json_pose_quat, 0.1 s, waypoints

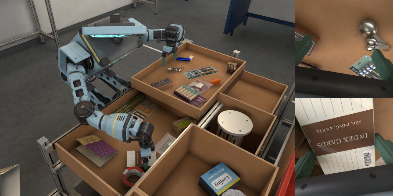R 717 -322 441, 0 2 -100, -67 75 2, 101. L 447 269 649, 0 -1 -100, 0 100 -1, 110. Base. Camera 1177 -917 1451, -47 62 -63, 79 62 2
{"right": {"position": [0.717, -0.322, 0.441], "rotation": [0.003, -0.356, 0.934, 0.012], "gripper": 0.101}, "left": {"position": [0.447, 0.269, 0.649], "rotation": [0.002, 0.001, 1.000, -0.003], "gripper": 0.110}, "base": [0.000, 0.000, 0.000]}

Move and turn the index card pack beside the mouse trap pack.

{"right": {"position": [0.691, -0.305, 0.441], "rotation": [0.001, -0.311, 0.950, 0.008], "gripper": 0.087}, "left": {"rotation": [0.000, 0.000, 1.000, 0.000]}}
